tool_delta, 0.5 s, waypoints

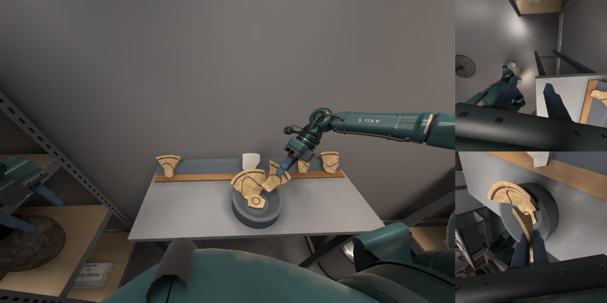R 185 406 343, -52 79 -33, 66 61 43, 8. L -406 321 155, 1 100 0, 25 0 97, 47. Base. Head -15 42. Camera 533, 0 67 74, 100 0 0

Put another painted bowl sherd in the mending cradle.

R500505506500497499492 L499500500500500501500 B500500500 E500499
